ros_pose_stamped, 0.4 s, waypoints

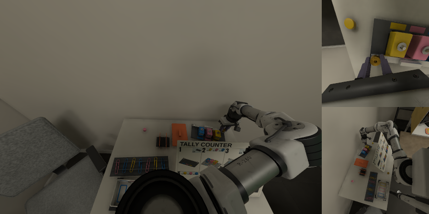R 683 -431 41, -1 0 -100, -13 99 0, 27. Base. Camera 251 2 692, 71 2 -71, 2 -100 0
pose: {position: {x: 0.6827, y: -0.4311, z: 0.0411}, orientation: {x: 0.064, y: -0.998, z: -0.001, w: 0.003}}
gripper: {position: 0.0267}
base: {forward: 0.0000, left: 0.0000, turn_left: 0.000}

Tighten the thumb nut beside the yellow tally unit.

pose: {position: {x: 0.6827, y: -0.4311, z: 0.0411}, orientation: {x: 0.065, y: -0.998, z: -0.001, w: 0.003}}
gripper: {position: 0.0417}
base: {forward: -0.0001, left: 0.0000, turn_left: 0.000}
